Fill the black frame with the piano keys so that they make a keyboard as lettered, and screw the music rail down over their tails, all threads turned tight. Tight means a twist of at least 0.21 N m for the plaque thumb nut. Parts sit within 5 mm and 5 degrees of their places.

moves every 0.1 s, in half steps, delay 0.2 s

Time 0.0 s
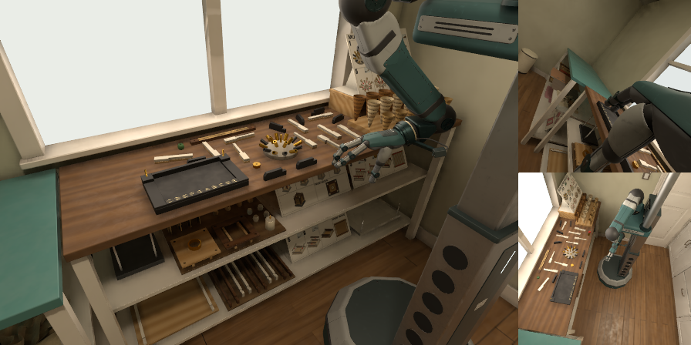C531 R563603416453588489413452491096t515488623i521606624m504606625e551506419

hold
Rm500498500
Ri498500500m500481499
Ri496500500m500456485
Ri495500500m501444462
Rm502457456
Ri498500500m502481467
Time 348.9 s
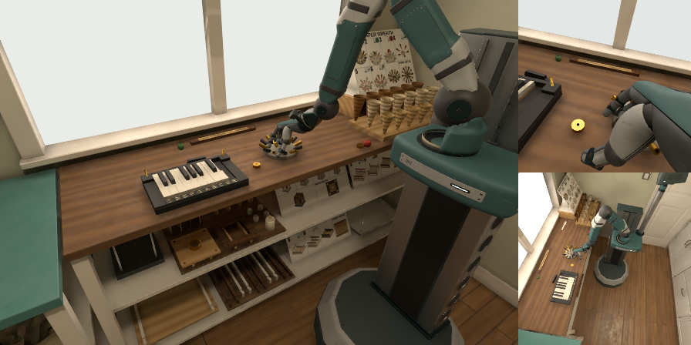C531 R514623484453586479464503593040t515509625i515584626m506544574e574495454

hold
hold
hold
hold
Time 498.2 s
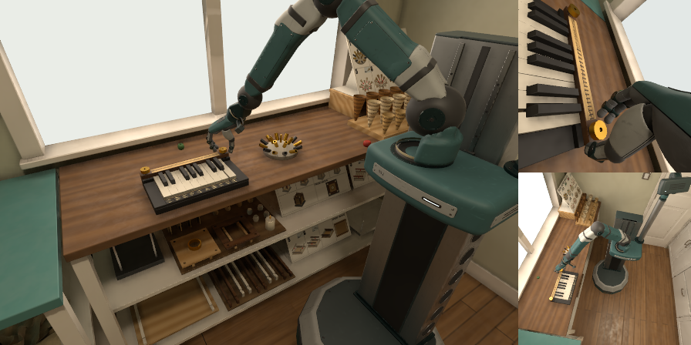C531 R467625487505597522403500525042t515518625i524575625m507575625e542505444

R499500497510488499500t500512500i500497500m500488500
Rt500512500i500501499m500488500
R502502497498502499500t500503498i499494498m500501499
R500500500490512501500t502515494i499487497m499497497
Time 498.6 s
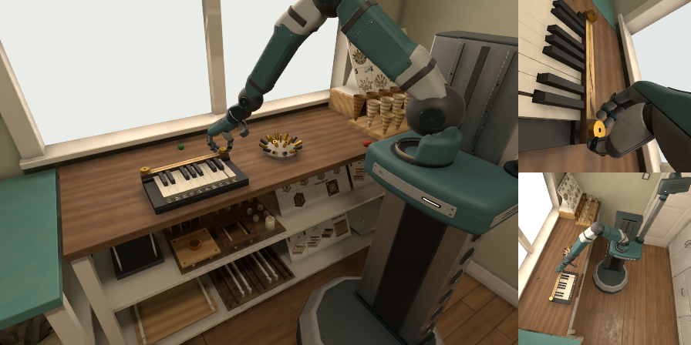C531 R467625488504595530401499515026t515527625i524574626m507563626e541505443

R499500502482520503500t504528488i498479495m499490493
R499498502481524504500t505535484i498481494m499484492
R496498502482526505500t505533485i498485495
R498498503481526507500t506534485i498483495m499484493
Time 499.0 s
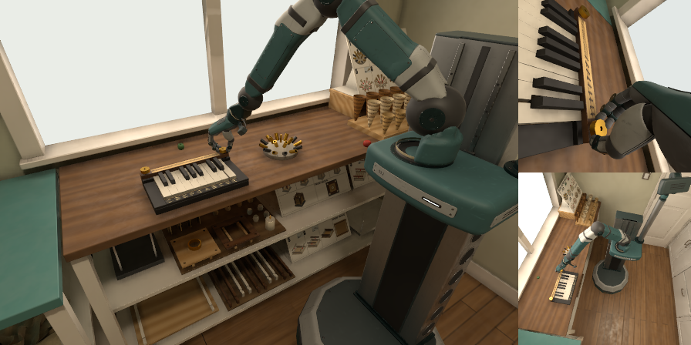C531 R467625488506598520404500527018t514531623i523565624m506563624e542505444

R498496503483526508500t507534484
R498498503483526508500
R499498502486524508500m500485494
R499498502490516505500
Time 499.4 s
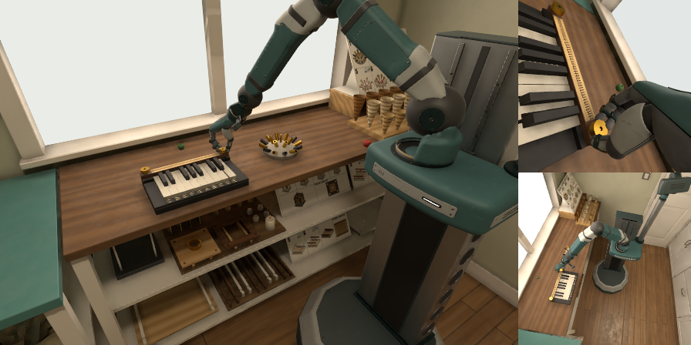C531 R467625488503600506411500545017t513531623i523564625m505562623e542506445

R497498501496506502500
hold
hold
R496498500492512505500
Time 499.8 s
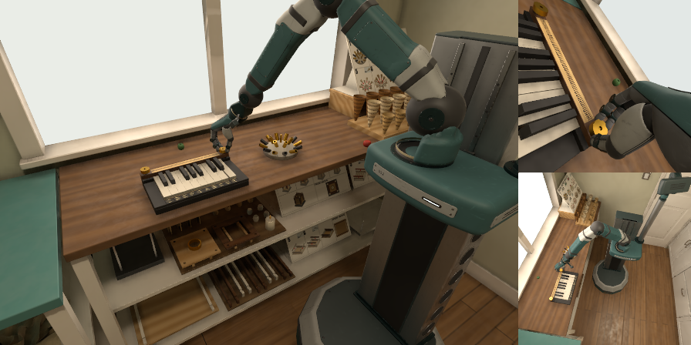C531 R468625488501600502414500551017t514531623i524564625m505562624e542505445

R496498500487522509500i497482493
R498500499485524512500
R498500499485526512500
R498500499485526512500
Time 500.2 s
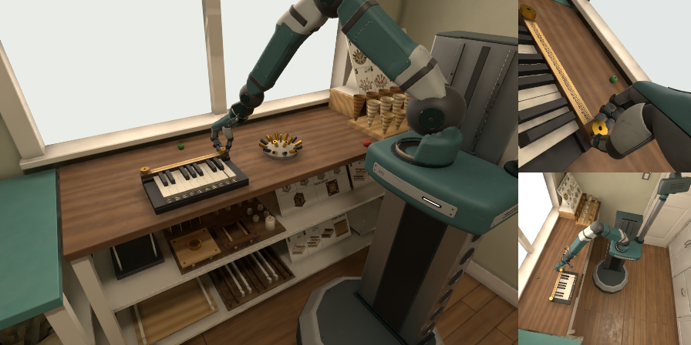C531 R468625488496600495421500561017t513531623i523564625m505562624e542505445

R498500499486526515500
R498500499486526515500
R498500499486524515500t505526490i499486495m500489496
R498500499491516511500t502509498i500495499m500496499
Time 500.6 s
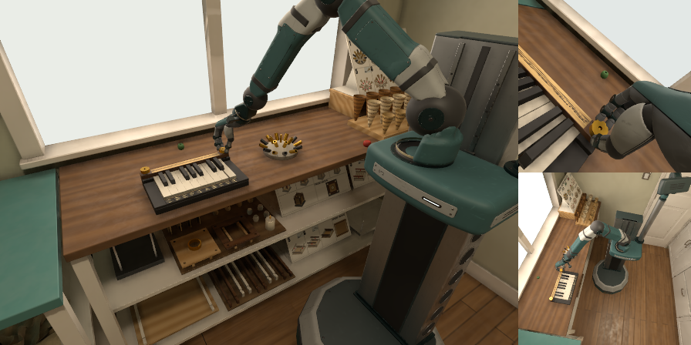C531 R468625488484598486434500575017t513531623i523564625m505562623e543505446

R497500498497508505500t500499500i500501500m500501500
R497500498498504503500t500497500i499503500m500503500
Rt501496499i499505500m500505500
Rt502488500i500512500m501513501
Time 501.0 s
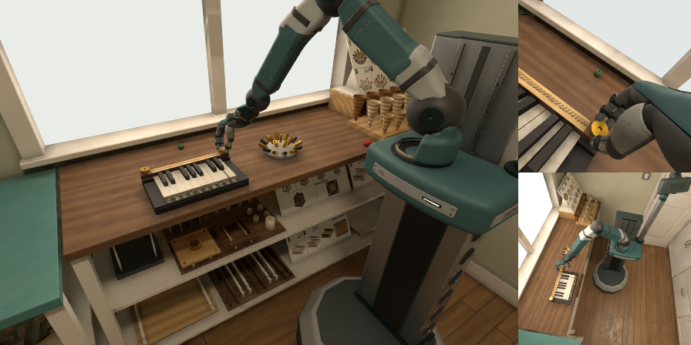C531 R467625488478596484440500580021t512528624i523566625m504564624e543505446

Rt503487500i501508500m502514501
Rt502492501m502507501
Rt501498501
Rt500502501
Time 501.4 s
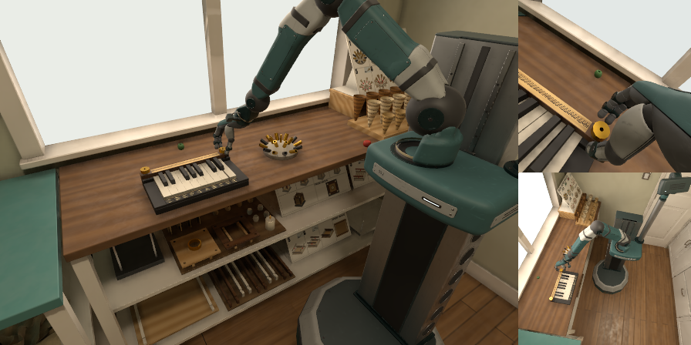C531 R467625487478596484440500580044t515517624i523575625m506577625e543505446

R498500499505490492500
R497498498511478486500t500501500
R496498500515472484500
R497498498517470485500
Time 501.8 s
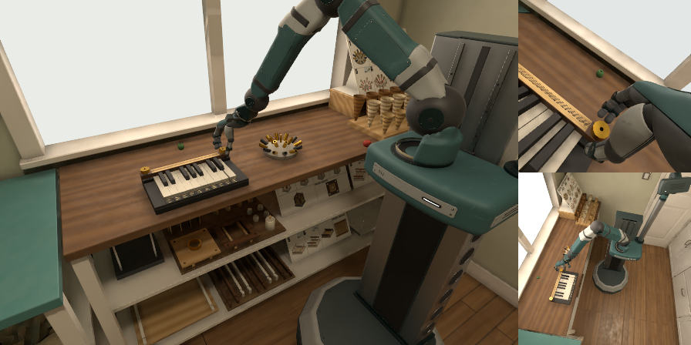C531 R467625487484598486434500575042t515518625i523575625m507576625e543505446

R497500498516472486500
R497500498515472488500
R498500496516472489500
R498500496516472489500
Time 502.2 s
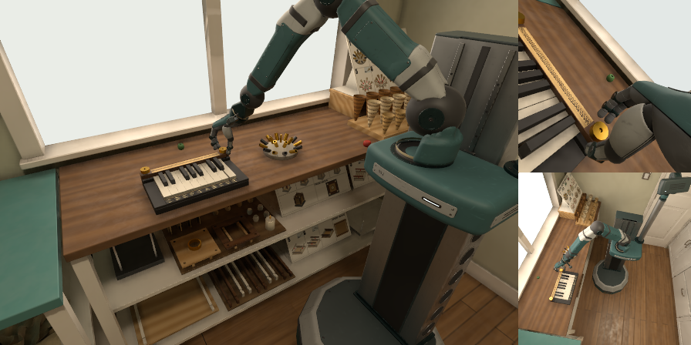C531 R467625488497600496419500559042t515518624i523575625m507576625e542506445

R498500496518472490500
R498500496517472492500
R499500494519472493500
R500500496519472493500
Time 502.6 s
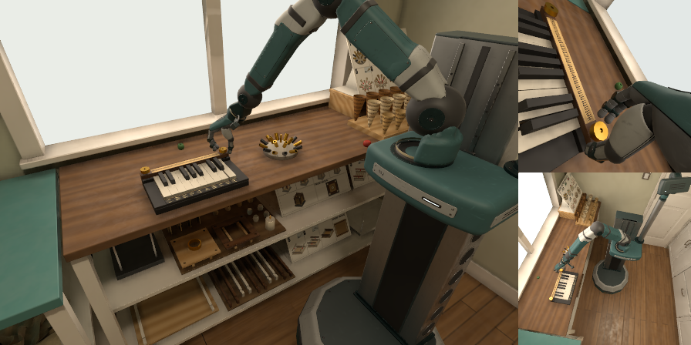C531 R467625487504599509408500540042t515518624i523575625m507576625e542506444

R500500496520472494500
R500500496520474494500t500506500i500495500m500495500
R500500496517480496500t500512500i500489500m500489500
R499500497510488499500t500512500i501495501m500489501
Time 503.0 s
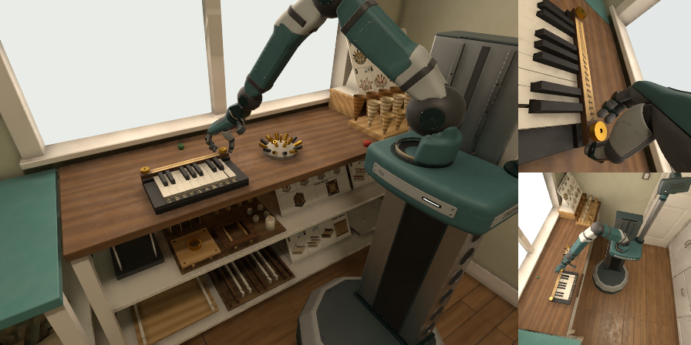C531 R467625487505597525402500520041t515519625i523575625m507575625e541505443

Rt500512500i500502500m500489501
R502502497498502499500t500504499i500496499m500501500
R498502499490512501500t501515495i499489497m499497497
R497500501482520503500t503527488i499480495m499490493
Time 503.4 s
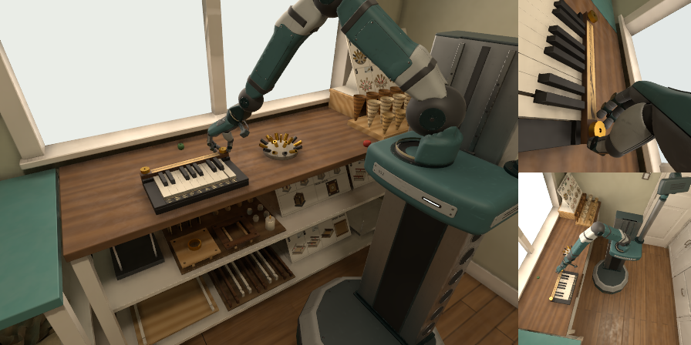C531 R467625487504595530401499515027t515528625i523575626m507564626e541505443

R499498502481524504500t505537483i498477493m499485492
R497498501482526505500m500487494
R497498501481526507500t505535484i498478493m500486494
R496496500481526507500
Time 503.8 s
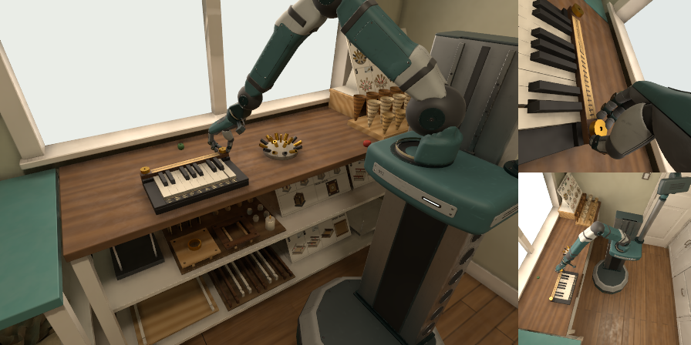C531 R467625488505599516405500532020t514531623i523570625m506563623e542506444

R496498500483524508500t506535483i499484495m499484493
R497498501486522508500
R498498499490514505500
R497498498496506502500t510536483
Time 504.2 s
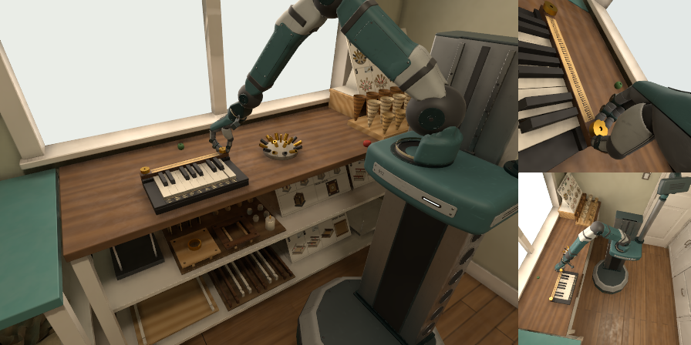C531 R467625488502600503413500549017t511531623i524563624m507563623e542506445

hold
hold
R495498497496506502500
R495498497492512505500
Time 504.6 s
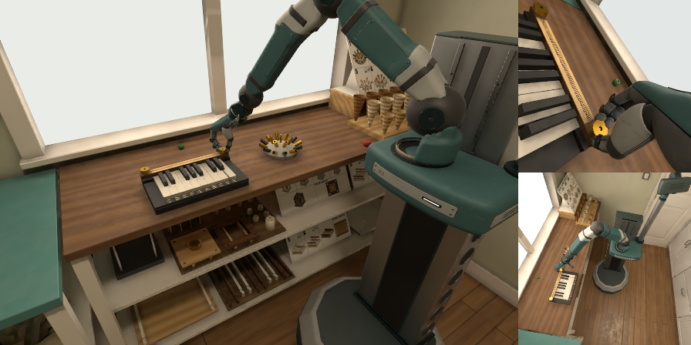C531 R467625488501600502414500551017t512531623i524563624m507563623e542506445

R495498497492514505500t511536483
R495498497492512505500
R497498498492512505500
R497498498491514506500
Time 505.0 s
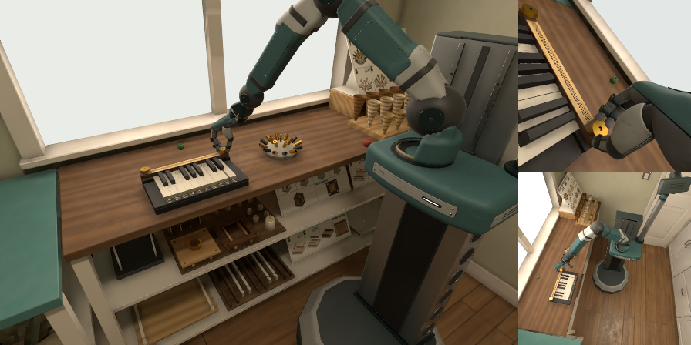C531 R467625488498600497419500558017t512531623i524564624m507563623e542506445

R498500496491514506500
R498500496493514507500t511536482i497484494
R498500496493514507500
R498500496491514506500
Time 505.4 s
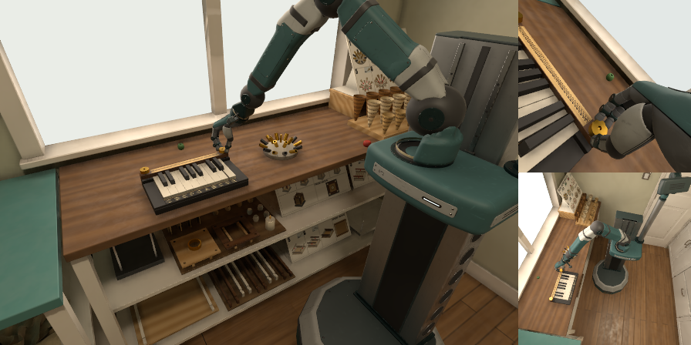C531 R467625488492599492425500566017t513531623i524564625m507563623e542505446

R497500498491514506500
R497500498493512507500
R496500495493512507500
R496500495493514507500
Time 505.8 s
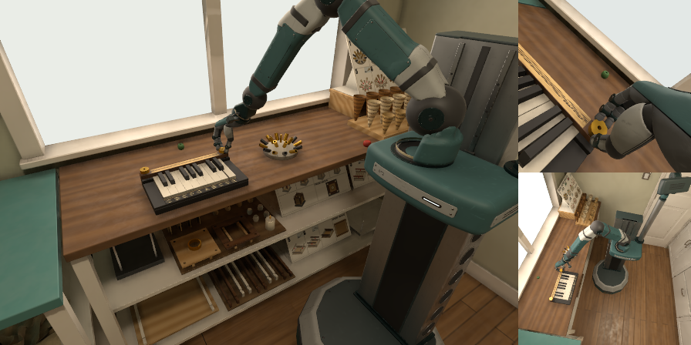C531 R468625488487598488431500572017t514531623i524564625m507563623e543505446

R498500496492514509500t511536483m499484494
R498500496493514507500t509528489i497487496m499488496
R495500497494510506500t503510498i499495499m500496499
R495500497t500499500i500501500m500501500
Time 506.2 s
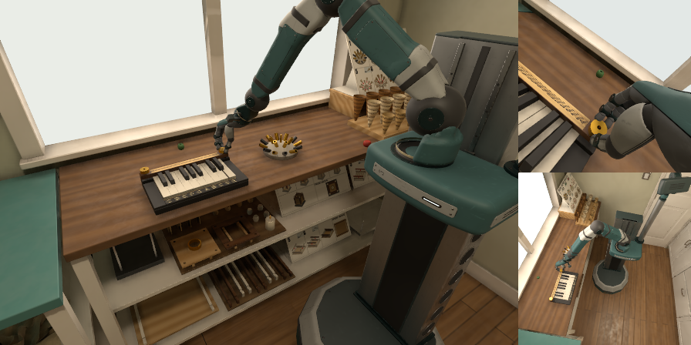C531 R468625488480597485438500579018t514531623i524564625m506563623e543505446

R495500497498504503500t500497500i501503500m501504500
Rt501495500i500505500m500505500
Rt502488500i500511500m500512501
Rt502488500i500508500m500514501
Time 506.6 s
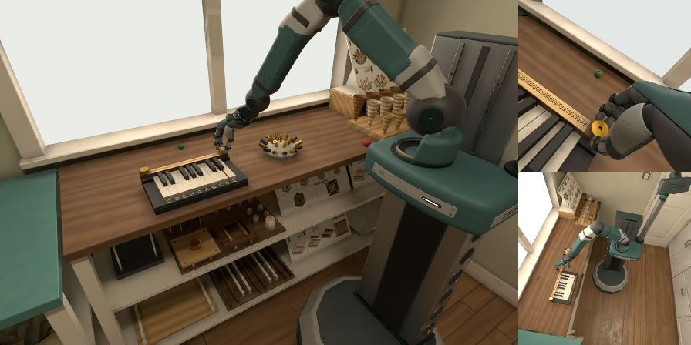C531 R467625487477596484440500580025t513527624i524567625m507567624e543505446

Rt501493500i500505500m500507501
Rm500500501
R500498500501498498500
R498498499505488492500
